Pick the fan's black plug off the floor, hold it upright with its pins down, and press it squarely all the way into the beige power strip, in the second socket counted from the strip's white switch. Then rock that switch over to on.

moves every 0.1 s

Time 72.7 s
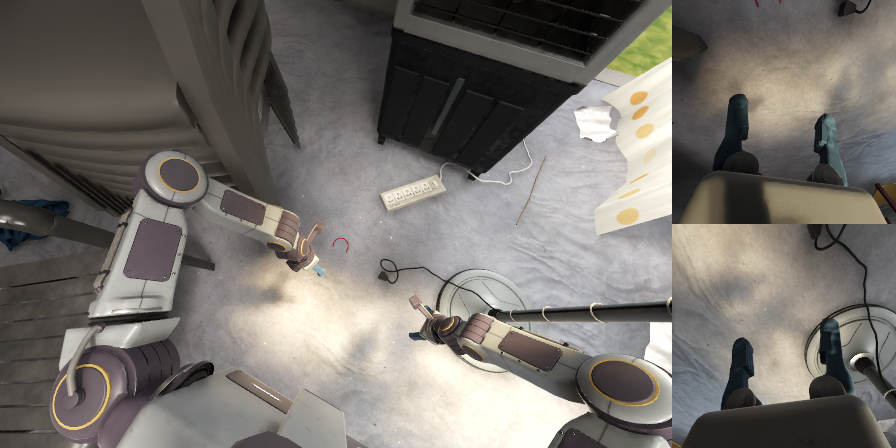C568 R556696253489598514558495582072e581586230 L478686296517598502566490426072e432586304

hold
R495502496500502500500 L499503494
R488505489500506500500 L497508484
R476509480500512500500 L494514469
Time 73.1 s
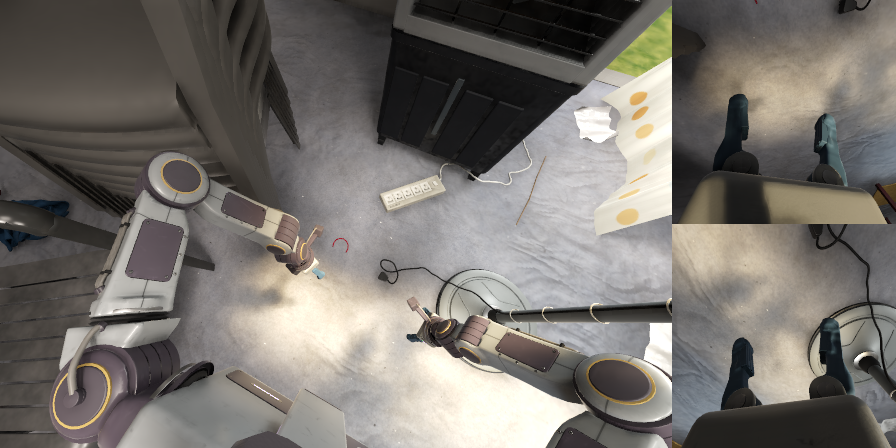C568 R553697251490598514561495579072e581587230 L478688293517598502566490426072e432586304

R466513471500517500500 L491520456
R459515466500520500500 L490524447
R456516463500521500500 L489526444
R456516462500522500500 L489526442
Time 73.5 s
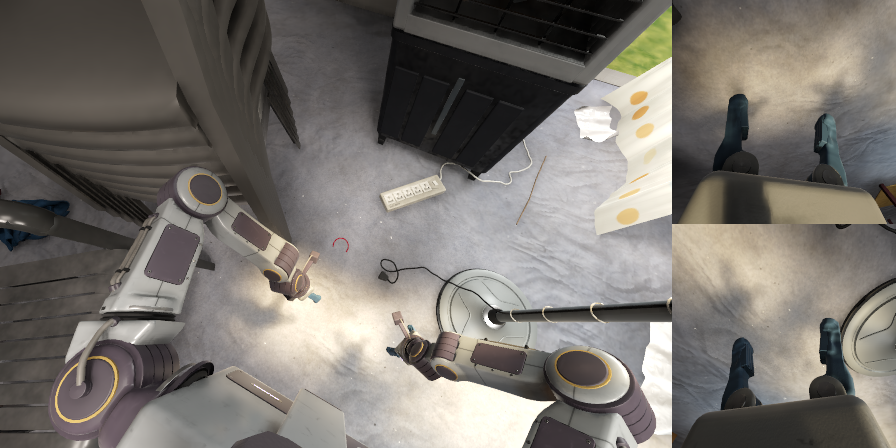C568 R540702240494599516578495563072e579595232 L474696275517599502566490426072e436595304

R455517462500522500500 L489527442
R455517462500522500500 L489527442
R454517462501522500500 L489527442
R455516463501522500500 L489526443
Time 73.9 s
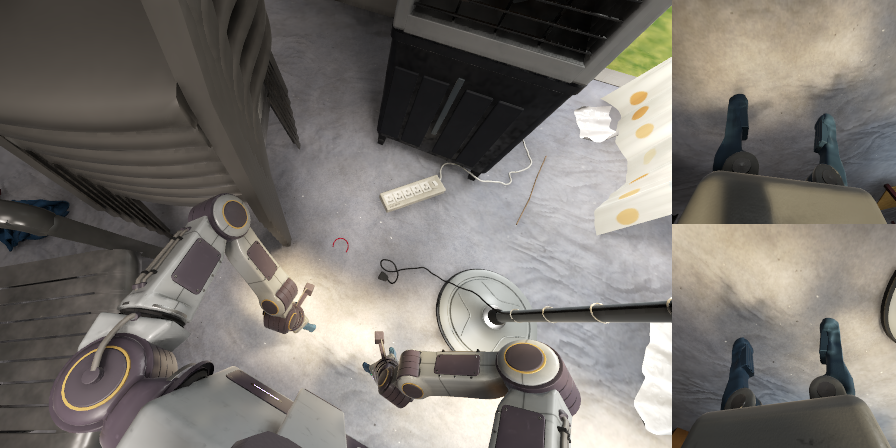C568 R524708227498598517592495540072e571611233 L470705256517599502566490426072e442610299

R457515464500521500500 L490525445
R463513469500518500500 L492521452
R471510475500514500500 L494516463
R482507485500509500500 L496510477
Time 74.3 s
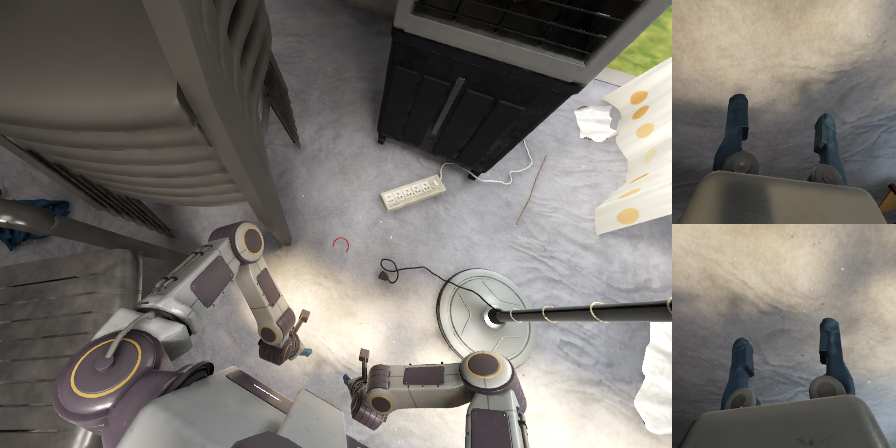C568 R512712217502598517598495520072e563628228 L467712240517599502566490426072e446623292

R492503493500505500500 L498505489
R497501499
R500500501
hold
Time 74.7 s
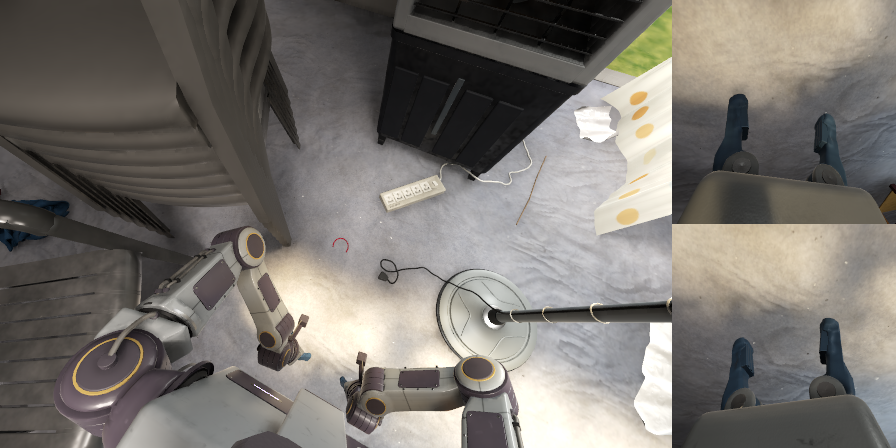C568 R510713216502598517598495517072e561631225 L467713238517599502566490426072e446626289

hold
R500501499
R500506500e501505501 L500505500e500505501
R500514501e501514501 L500514501e500514501
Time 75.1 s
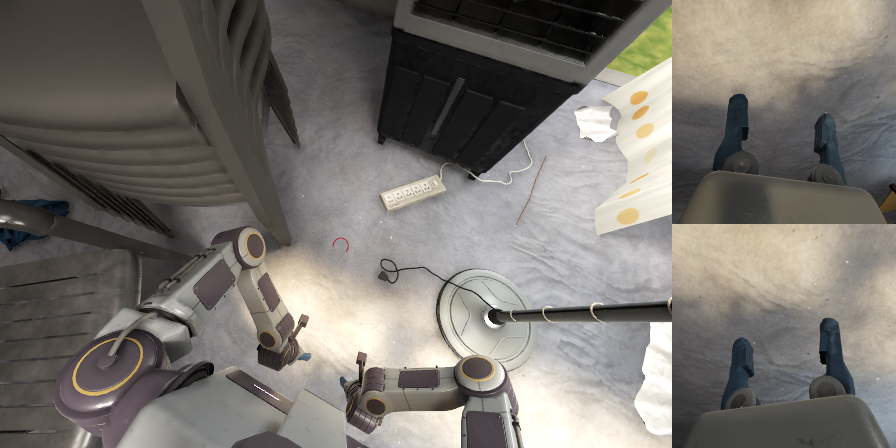C568 R510713216502598517598495517072e561630226 L467713238517599502566490426072e446625290

R500523501e500522501 L500523501e501522500
R500527500e500525501 L500528500e501526500
R500527499e500525500 L500527500e500526500
R500521499e502523499 L500521500e499523501
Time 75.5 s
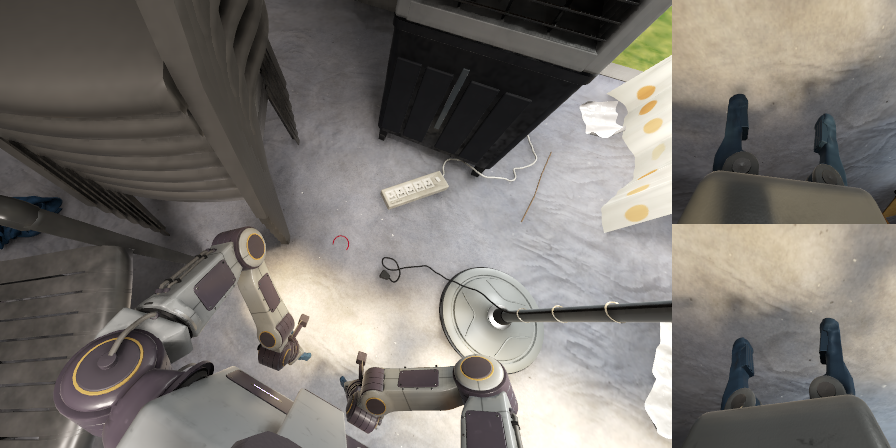C568 R510714216502598517598495517072e561631226 L467714238517599502566490426072e446626289

R500512500
L500504500
hold
hold
hold
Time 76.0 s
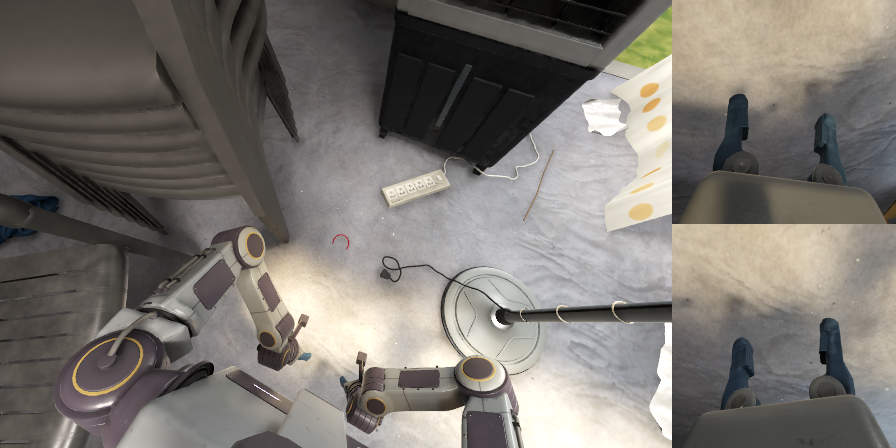C568 R510713216502598517598495517072e561631225 L467713238517599502566490426072e446625290

hold
B502500505
B504500512
B507500521
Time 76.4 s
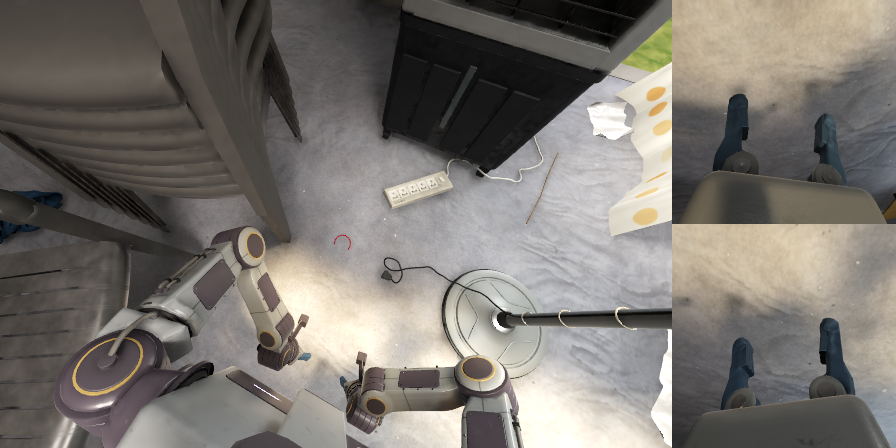C568 R510713216502599517598495517072e561631225 L467713238517599502566490426072e446625290

B510500529
B513500537
B516499545
B519499552
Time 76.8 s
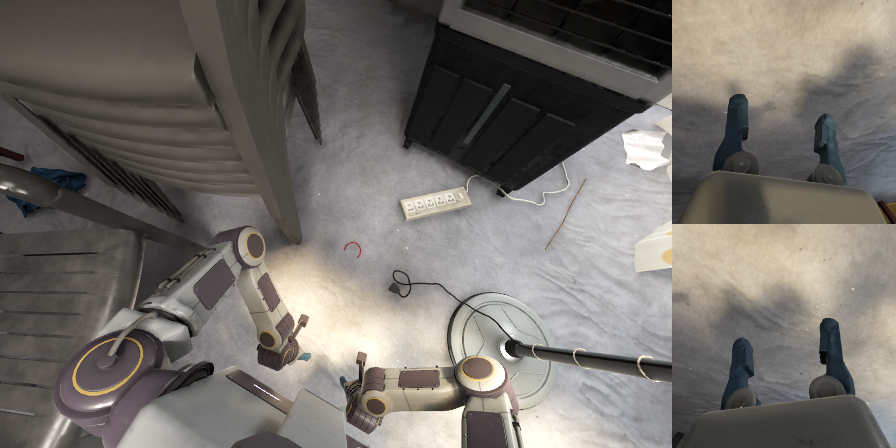C568 R510713216502599517598495517072e561631223 L466713238517599502566490426072e447625290

B521500558
B522500563
B524500569
B526500573
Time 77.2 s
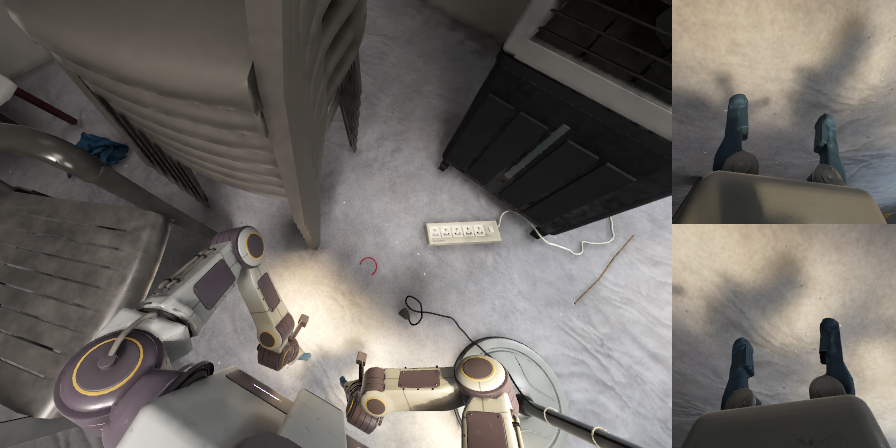C568 R510713216502598517598495517072e561631222 L467713238517599502566490426072e448625289

B527500577
B528500580
B529500583
B529500584
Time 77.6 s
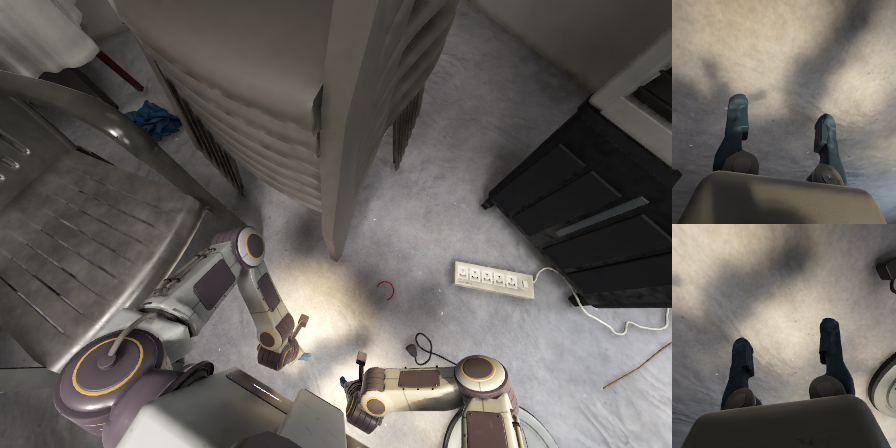C568 R510713216502598517598495517072e561631222 L467713238517599502566490426072e448625289

B529500584
B529501583
B529501582
B528500580
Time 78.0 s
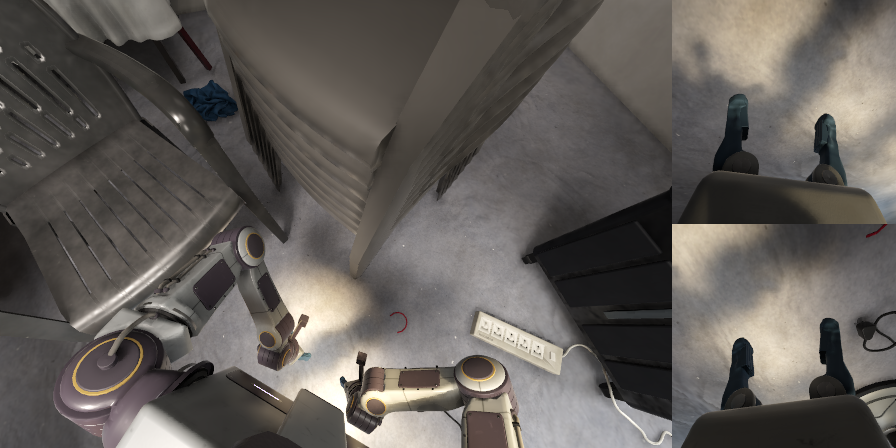C568 R510713216502598517598495517072e561631222 L467713238517599502566490426072e448625289

B527500578
B526500574
B525500569
B522499564
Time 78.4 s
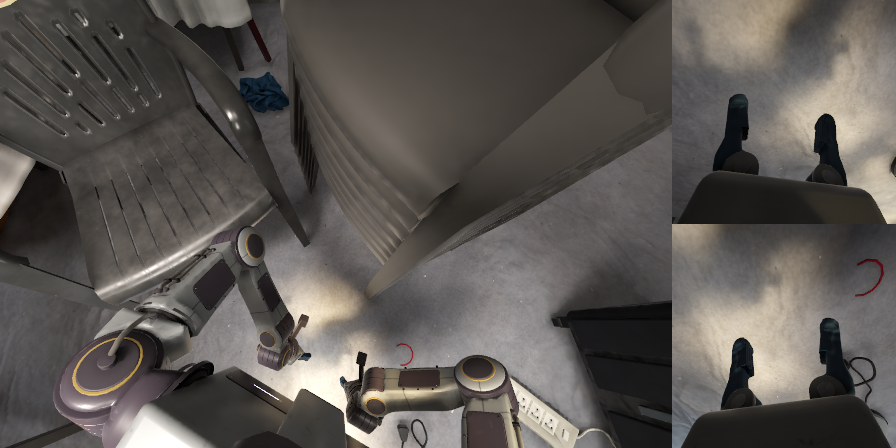C568 R510713216502598517598495517072e561631222 L467713238517599502566490426072e447625289

B520499558
B518500552
B516500545
B513500537
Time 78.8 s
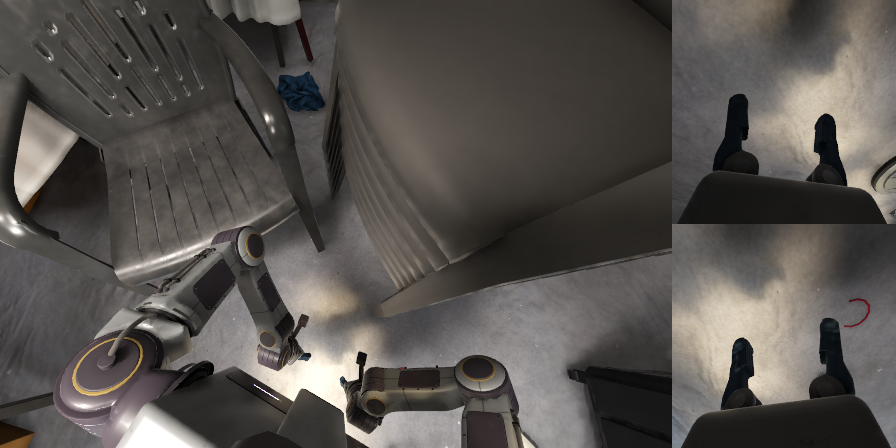C568 R510713216502598517598495517072e561631224 L467713238517599502566490426072e447625289

B510499529
B507499521
B505500513
hold
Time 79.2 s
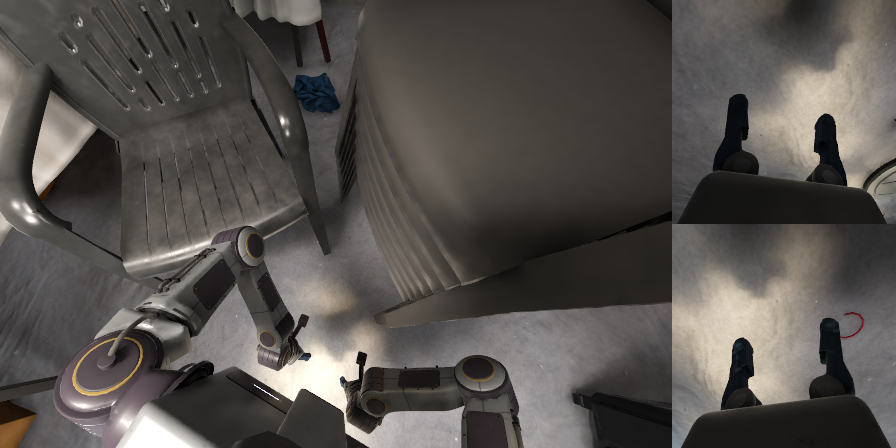C568 R510713216502599517598495517072e561631225 L467713238517599502566490426072e446625290

hold
hold
hold
hold
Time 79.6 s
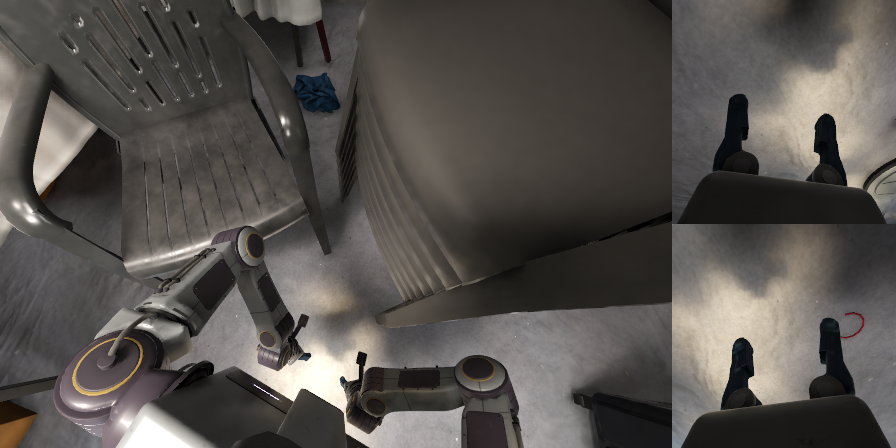C568 R510713216502598517598495517072e561631226 L466713238517599502566490426072e446625290

hold
hold
hold
hold
hold
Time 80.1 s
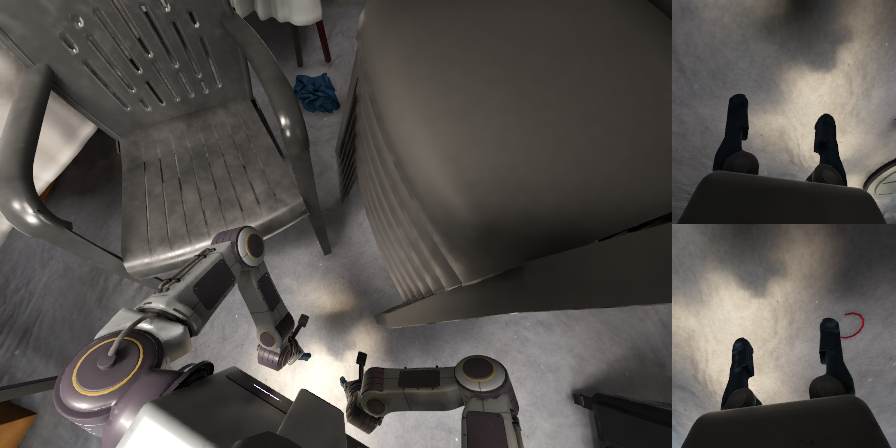C568 R510713216502598517598495517072e561631225 L466713238517599502566490426072e446625290

R504501489498503500480
R507503478495507500500
R512505462492512500500
R515507451489516500500
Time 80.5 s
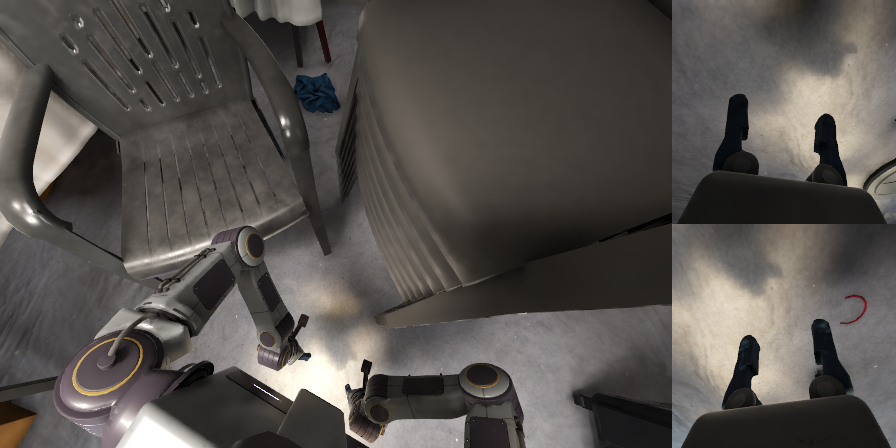C568 R513714208504599511600496509053e563632222 L466713238517599502566490426072e446625290

R517509444488518501500
R518512442487519502500
R518514441487519502500
R519517442487519503500e511501483
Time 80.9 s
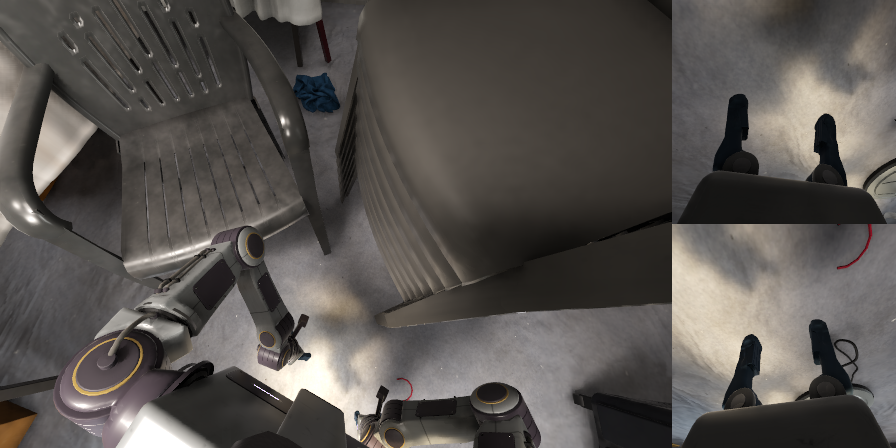C568 R518718190503600497599497489052e568634214 L467713238517599502566490426072e446625290

R518519441487519503500e509502482
R518521441487519504500
R517523441488519505500
R517526442488519506500
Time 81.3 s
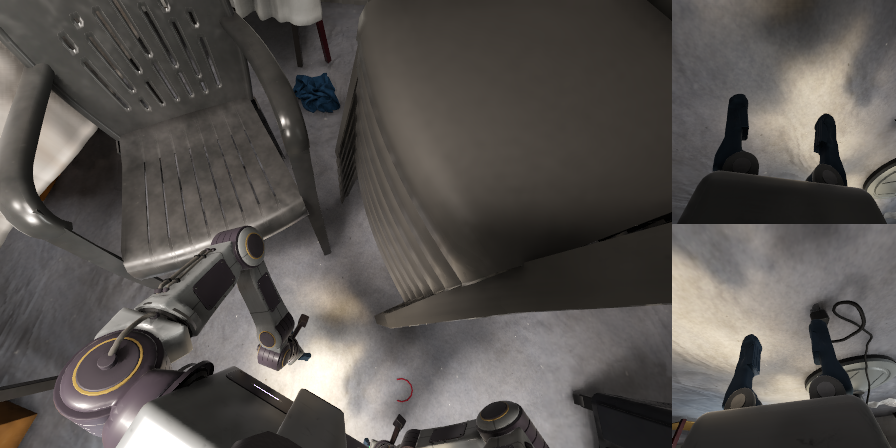C568 R524726167495598481594498465052e570635206 L467713238517599502566490426072e446625290

R517527444489518507500
R516527447490517507500
R513523457492514506500
R509517469494511504500
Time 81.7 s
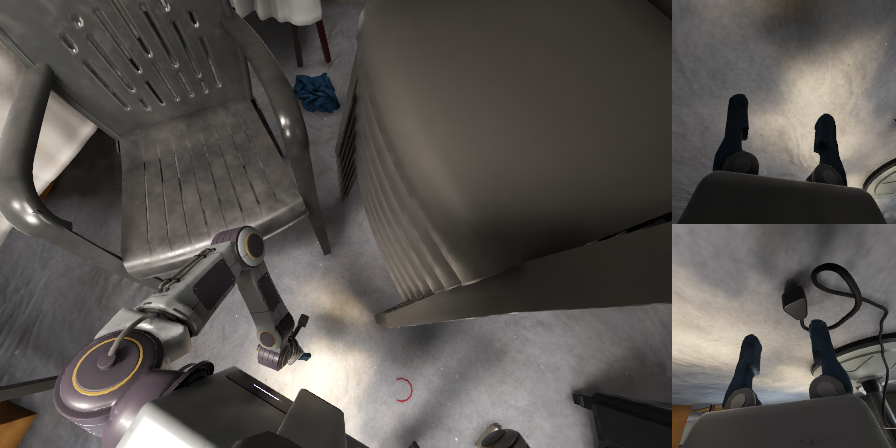C568 R529735150483594472585500448052e570638195 L467713238517599502566490426072e446625290

R505510483
R502504493
hold
hold
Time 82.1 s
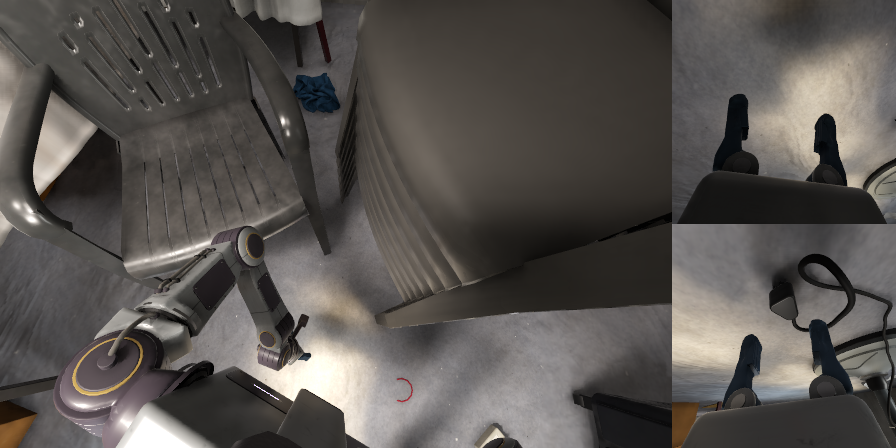C568 R530737147480594471583500444052e569639192 L467713238517599502566490426072e446625290

hold
hold
R506504505
R511508509
R510515508500501500500
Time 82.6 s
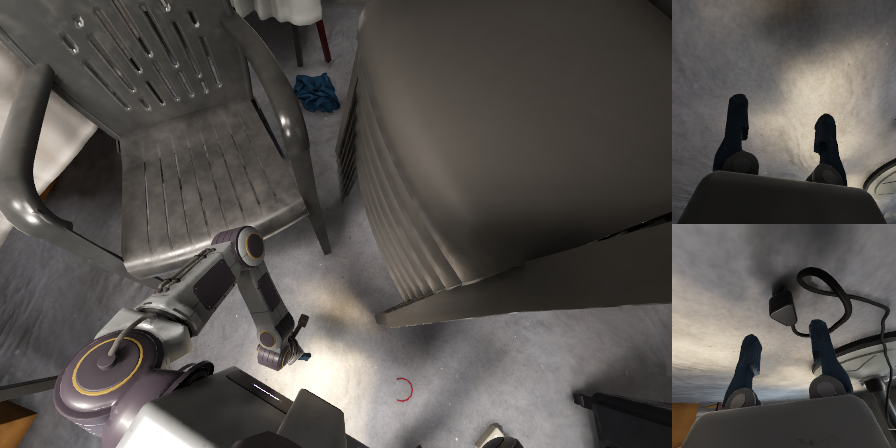C568 R532739149481594471583500444052e570639192 L466713238517599502566490426072e446625290

R505520503
R499522497
R496521494
R496518494
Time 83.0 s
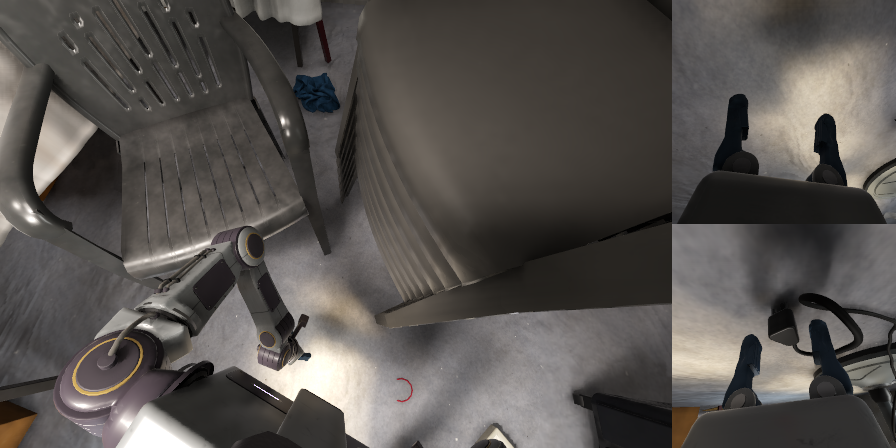C568 R532746148480594471583500444052e565642190 L466713238517599502566490426072e446625290

R497515495
R499510497
hold
hold
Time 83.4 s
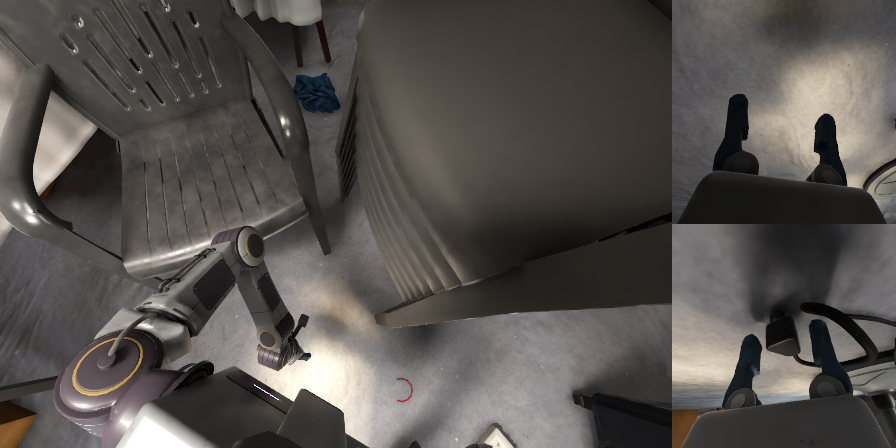C568 R531749147480594471583500444052e560645187 L467713238517599502566490426072e446625290

hold
R500500500500500500460
R500500500500500500460
R500500500500500500460
R500500500500500500460
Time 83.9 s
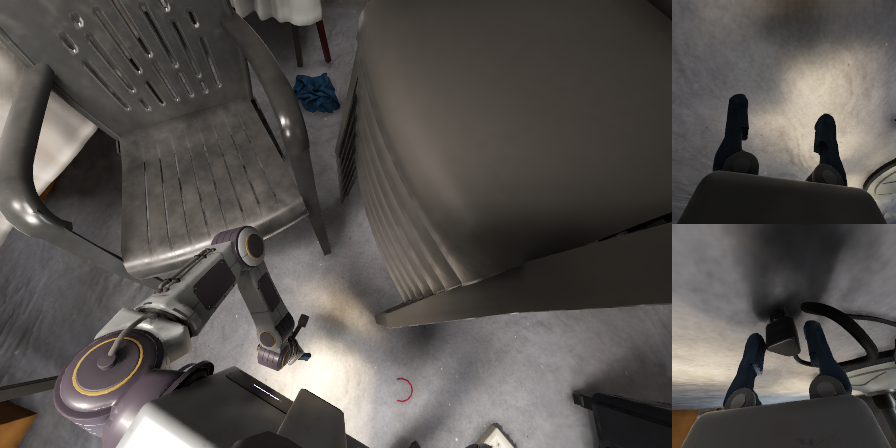C568 R531749147480594471583500444038e560645187 L467713238517599502566490426072e446625290

R500500500500500500460
R500500500500500500467
hold
hold
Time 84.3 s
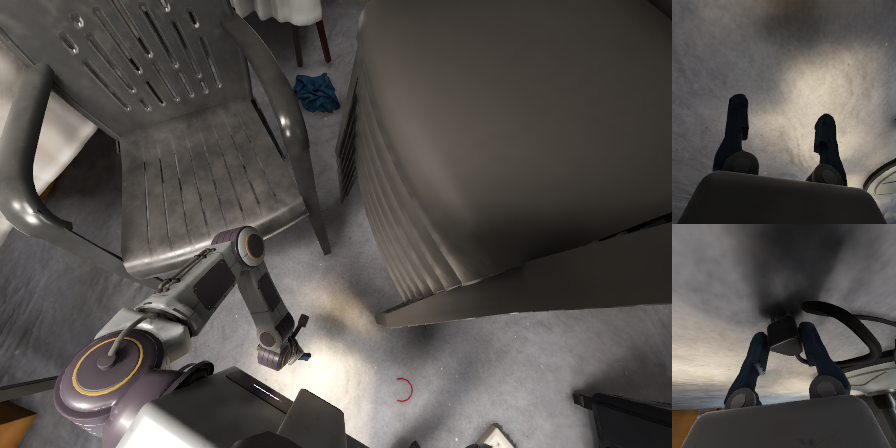C568 R531749147480594471583500444031e560645187 L467713238517599502566490426072e446625290

hold
hold
R500498500
R500492500
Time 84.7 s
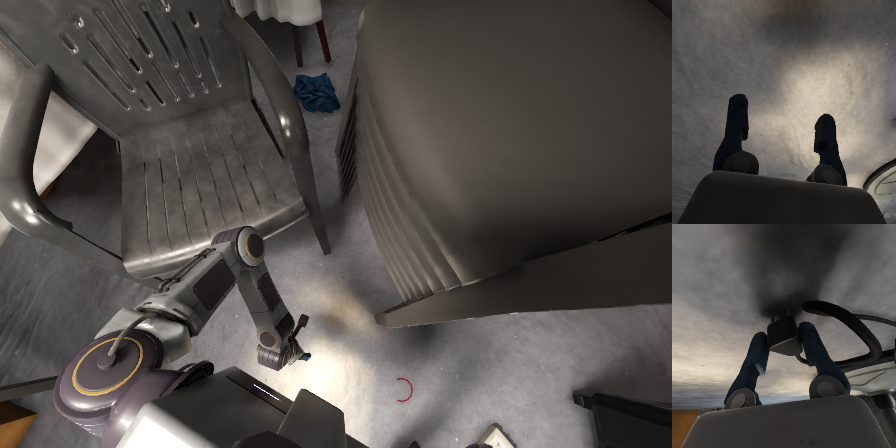C568 R531749147480594471583500444031e560645187 L466713238517599502566490426072e446625290

R500484500
R500477500
R501472500
R500474500e519488510
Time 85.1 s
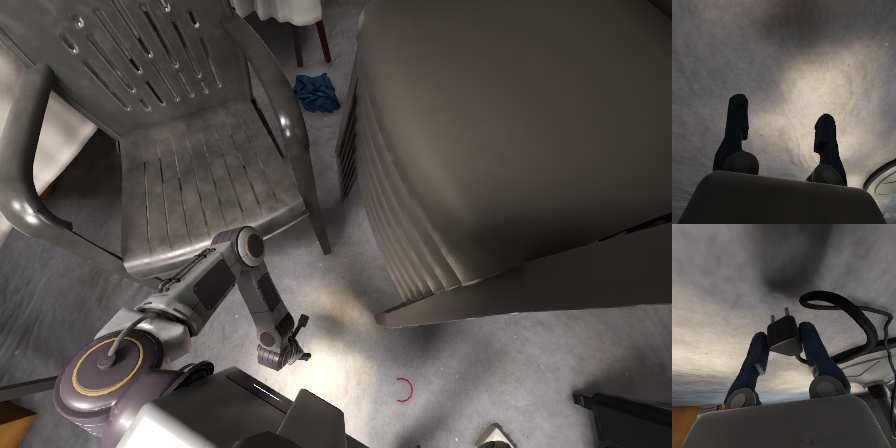C568 R531741147481594471583500444031e566641190 L467713238517599502566490426072e446625290

R500478500e514490508
R499487499
hold
hold
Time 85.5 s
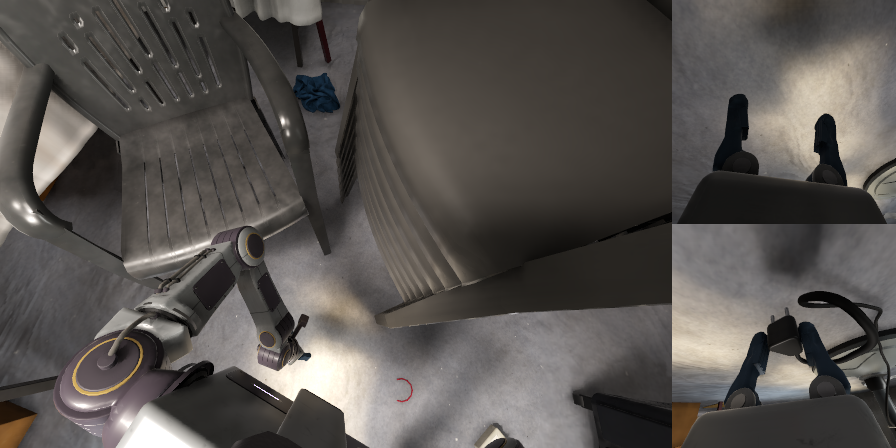C568 R531737147480594471583500444031e570639192 L466713238517599502566490426072e446625290

hold
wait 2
B499494500
B498483500
B498471501
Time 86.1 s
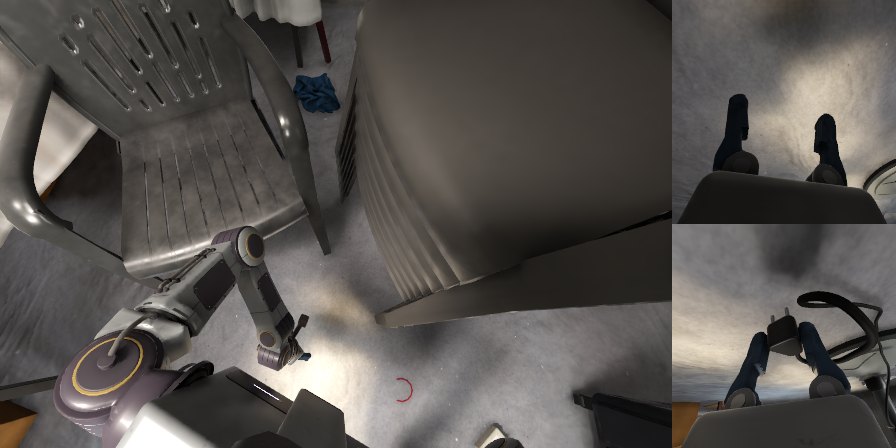C568 R530737147480594471583500444031e571639191 L466713239517599502566490426072e447625289

B497460501
B495450501
R505499498 B494443501
B494438501
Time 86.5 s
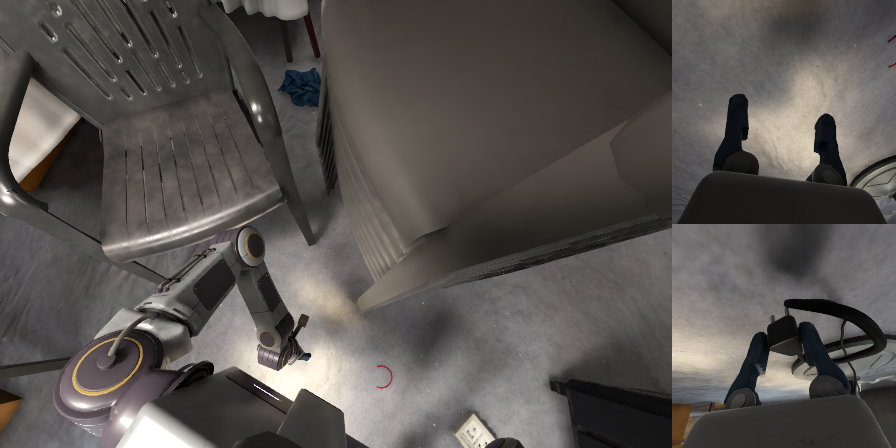C568 R531737147480594471583500444031e570639191 L467713238517599502566490426072e446625290

B494435502
B494434502
B495435502
B495439501
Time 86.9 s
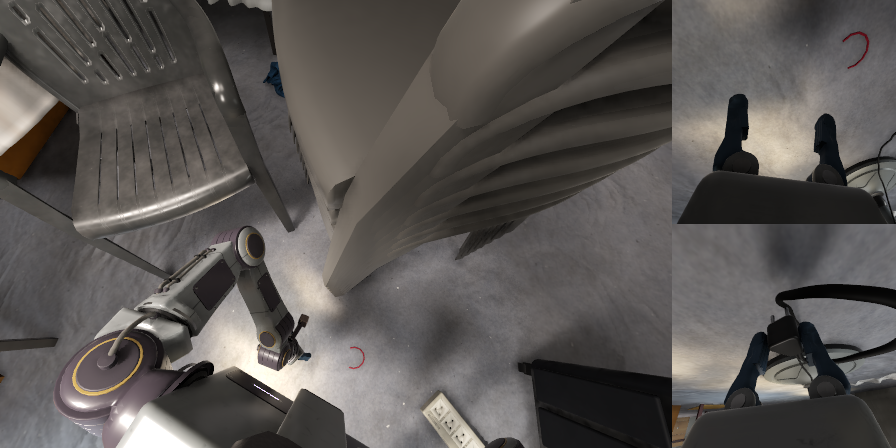C568 R531737147480594471583500444031e570639192 L467713238517599502566490426072e446625290

B495445501
B495454501
B496464501
B498475500
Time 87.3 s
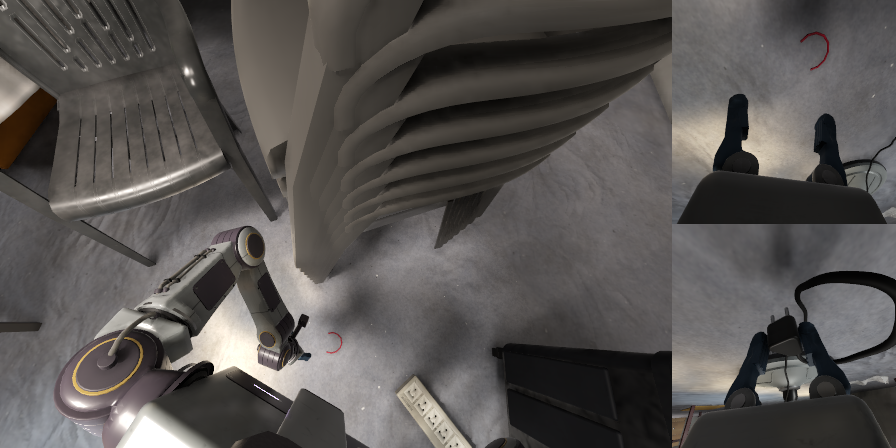C568 R532737147480594471583500444031e569639192 L467713238517598502566490426072e445625290

B499486500
hold
hold
hold
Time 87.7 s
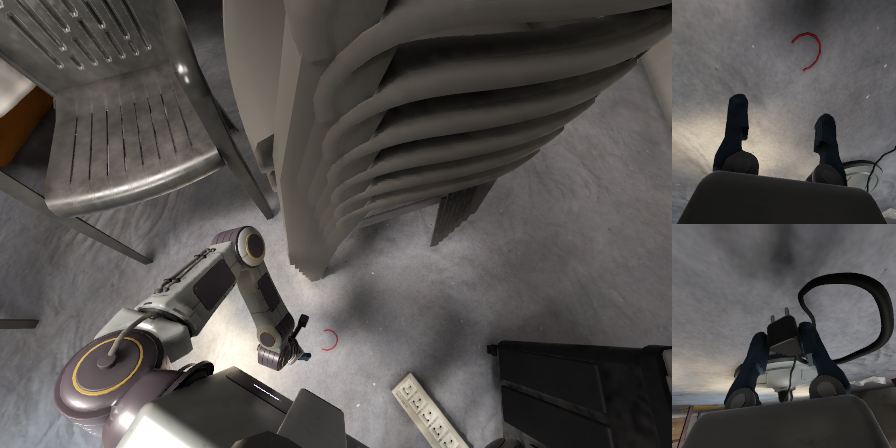C568 R531737147480594471583500444031e570639192 L467713238517599502566490426072e446625290

hold
hold
hold
hold
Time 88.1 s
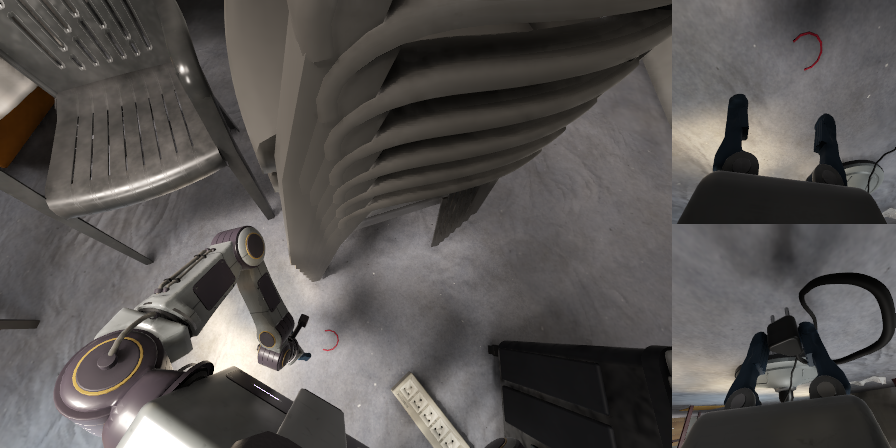C568 R531737147480594471583500444031e570639192 L467713238517599502566490426072e446625290

hold
hold
hold
hold
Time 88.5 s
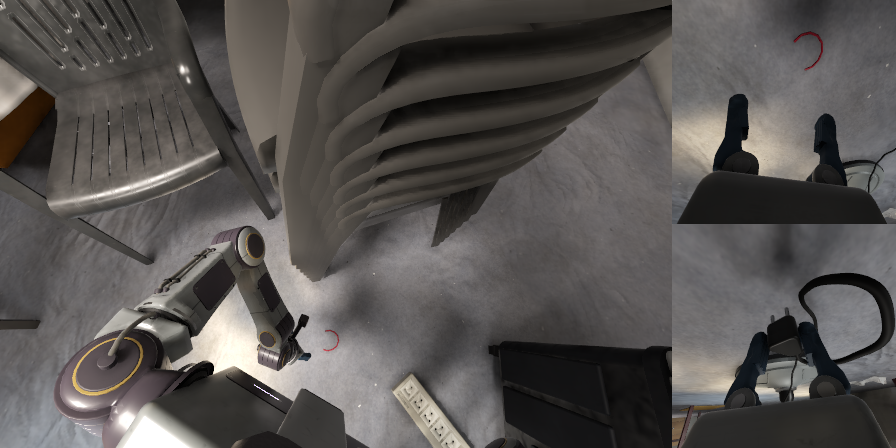C568 R531737147480594471583500444031e570639192 L466713238517599502566490426072e446625290

R503497501500496500500
R504494502500491500500
R507489503500485500500
R509486504500480499500
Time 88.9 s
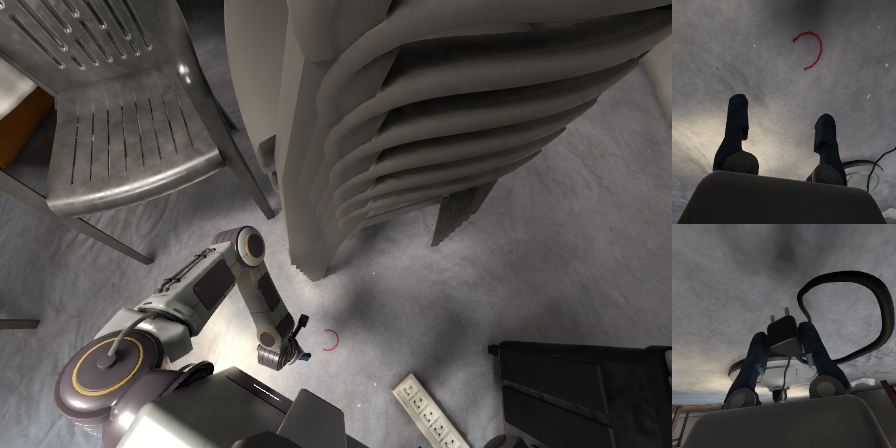C568 R532735147483594470587500451031e571638194 L466713238517599502566490426072e446625290

R511485505500478499500
R512484505499476499500
R512485505499476499500
R512487506500476499500
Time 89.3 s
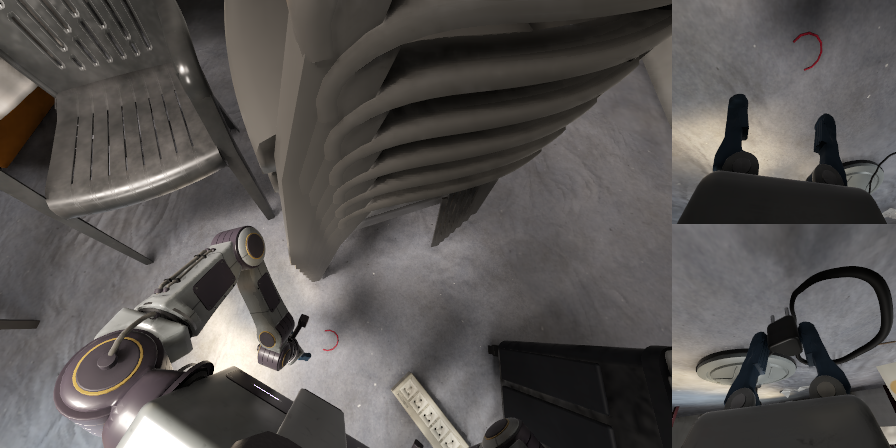C568 R536730149492594466597499476031e572636200 L467713238517599502566490426072e446625290

R514490507500476499500
R516492508500476499500
R517494508500476499500
R518496509500476499500e491499519
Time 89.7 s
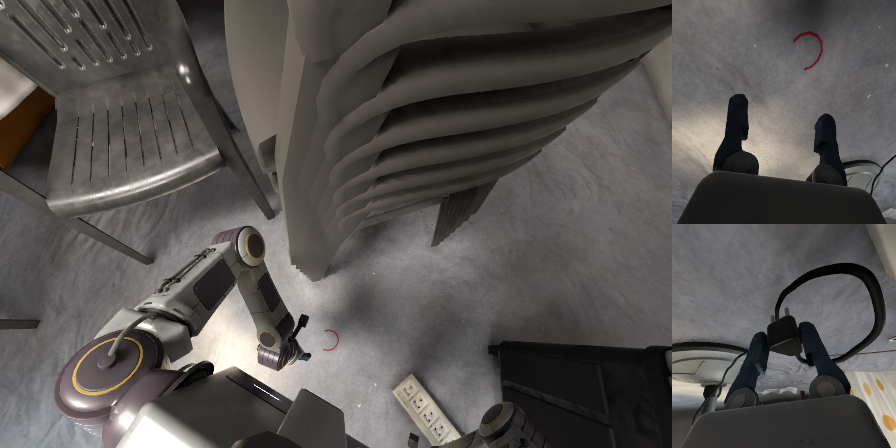C568 R541726151503594466600499505031e571635207 L466713238517599502566490426072e446625290

R519497510500476499500
R519498510500476499500
R519498511500476499500
R519498510500476499500
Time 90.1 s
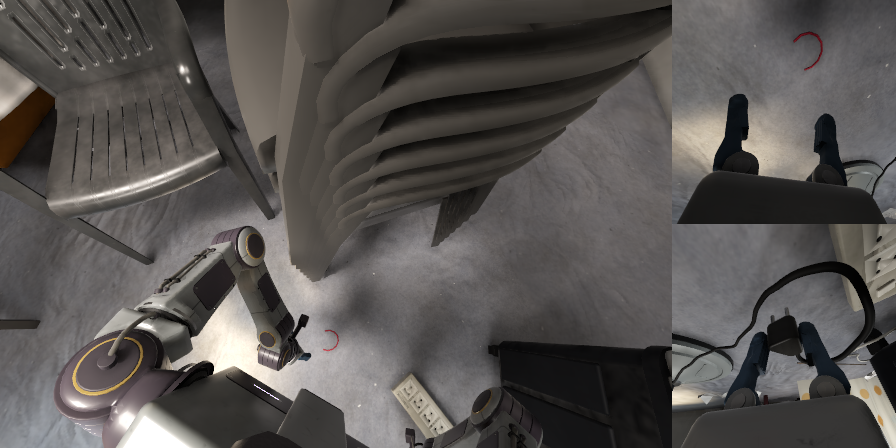C568 R547726154512594468596498530031e568634212 L466713238517599502566490426072e446625290

R519498510500477499500
R519498510501477499500
R519499511501476499500
R519499511501476500500
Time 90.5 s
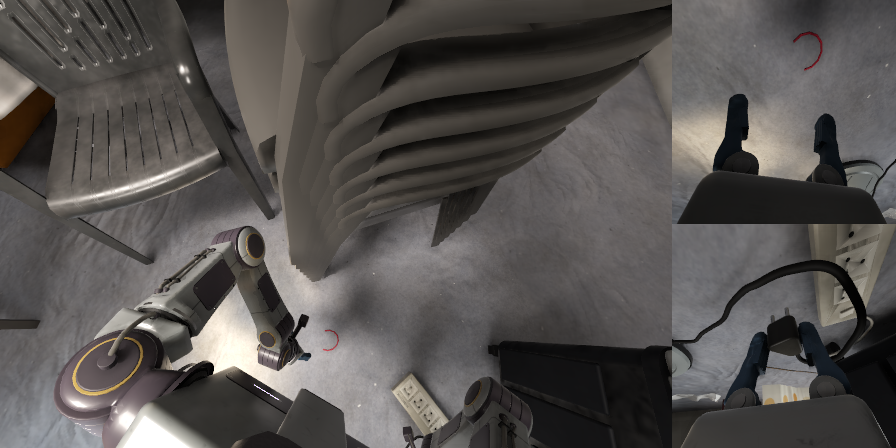C568 R554725158522594474581497558031e565634216 L466713238517599502566490426072e446625290

R518499511500476500500e486503511
R518499510500476500500
R518500510501476499500
R519500510501476499500
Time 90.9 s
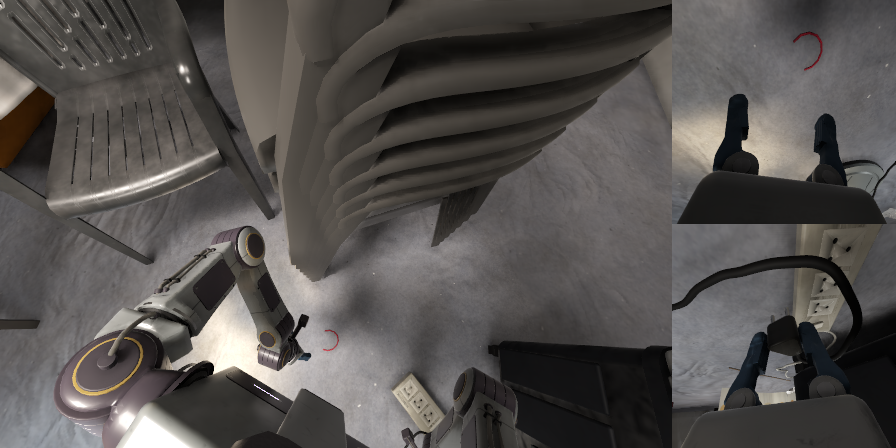C568 R561725162529594482562497579031e561635220 L466713238517599502566490426072e446625290

R518501510501476499500
R517501511501476499500
R516502510501477500500
R515503510501477500500
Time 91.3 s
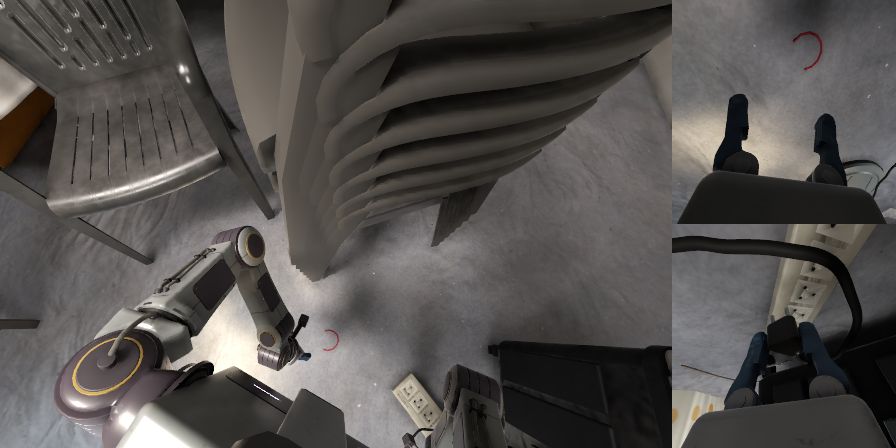C568 R566725165533594491537496593031e556637221 L467713238517599502566490426072e446625290

R513505509500476500500e481509498
R512506508500476500500e481510496
R511506508501476500500e482511494
R511507508501477500500e485510492
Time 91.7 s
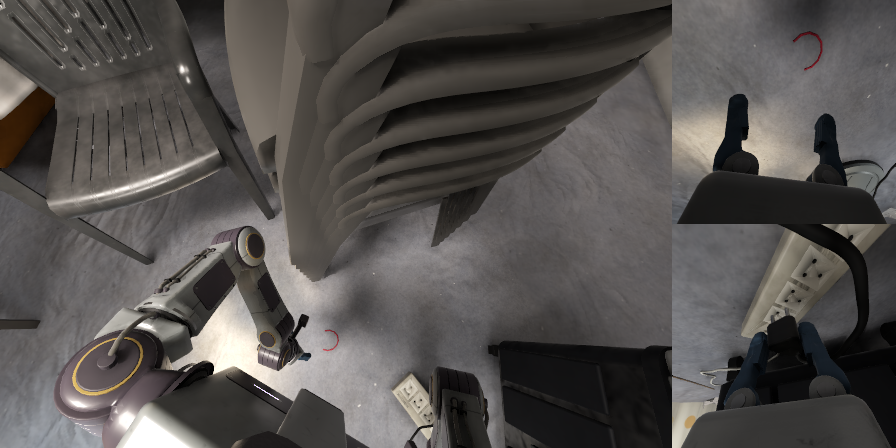C568 R571727168534594501509495599031e550640220 L466713238517599502566490426072e446625290

R510508507501477500500e486511489
R509510506501476500500e486511486
R506513504501477500500e487512483
R503514503501478500500
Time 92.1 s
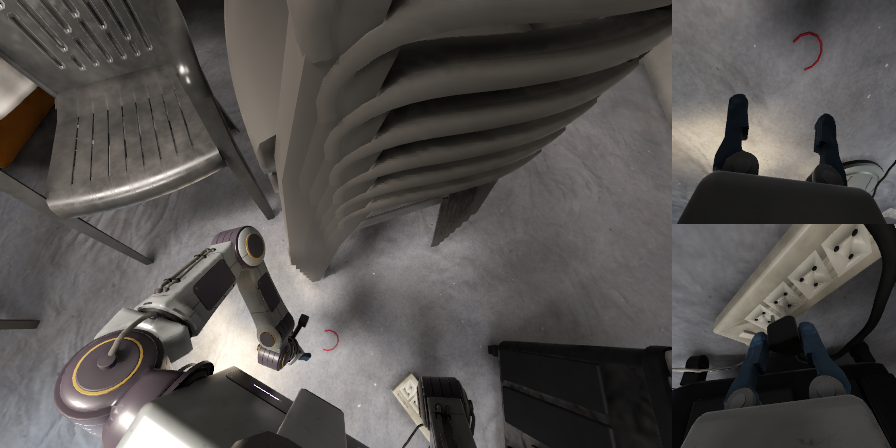C568 R574731170532594512481494598031e545644216 L467713238517599502566490426072e446625290

R501513502500482500500
R500510501500487500500
R501506501500492500500
hold
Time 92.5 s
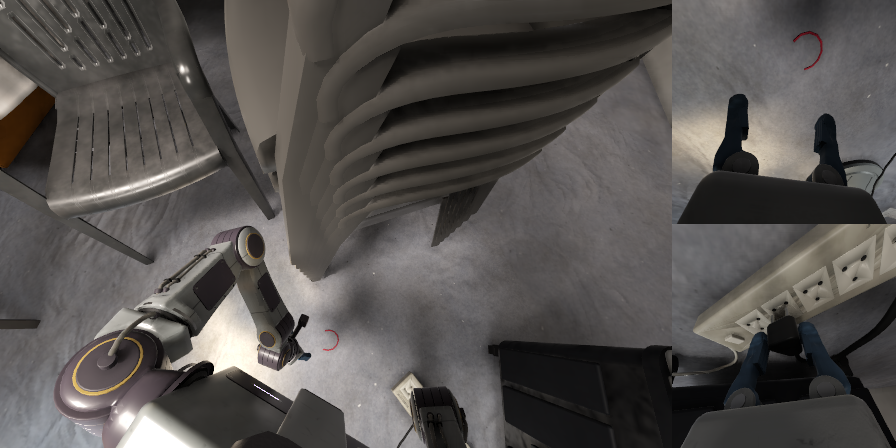C568 R574735170529594517464494593031e542646212 L466713238517599502566490426072e446625290

hold
hold
hold
R504504502500501499500
R508509504500502499500
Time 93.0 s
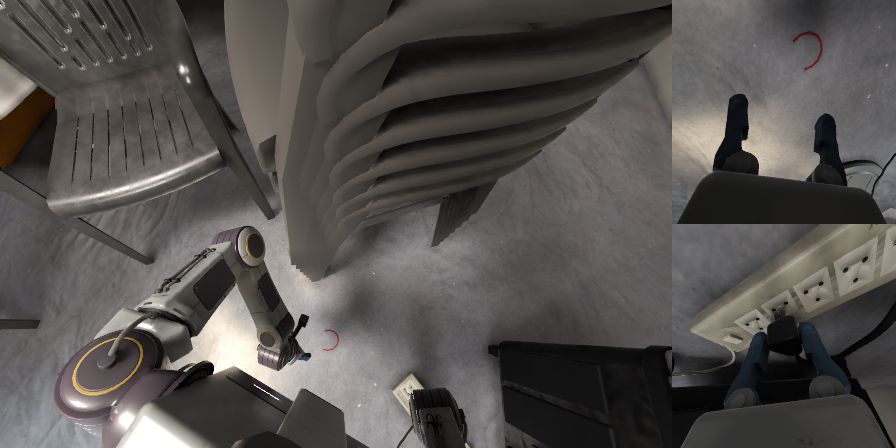C568 R575735170529594518463494593031e542647211 L466713238517599502566490426072e446625290

R508511504
R505511503
R501510501
R500510500
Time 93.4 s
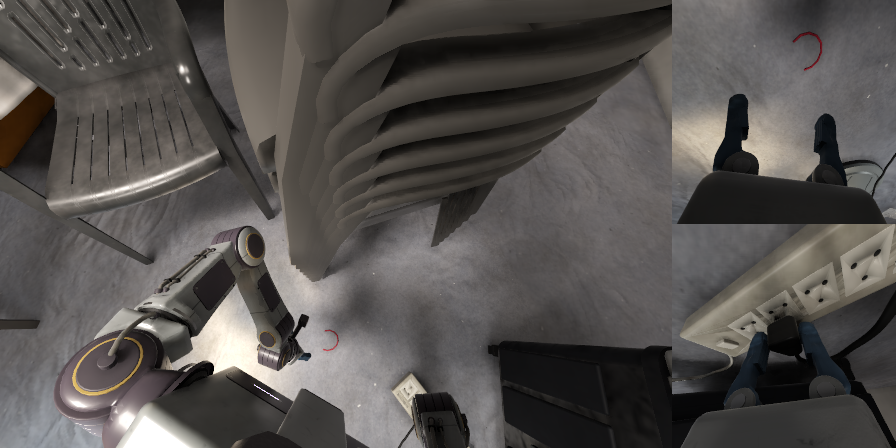C568 R577739171530594517464494593031e543647209 L467713238517599502566490426072e446625290

R499510500
R500510500
R500510500
R499510500
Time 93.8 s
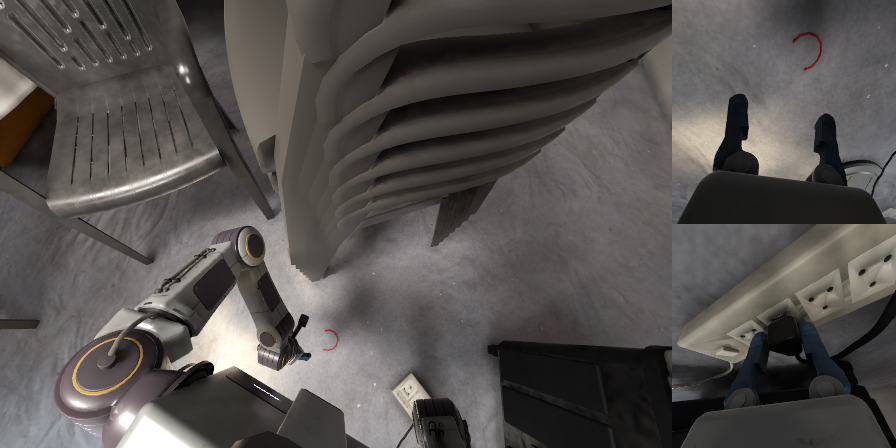C568 R577742171530594517465494593031e543648206 L467713238517599502566490426072e446625290

R499511500
R499511500
R499510500
hold
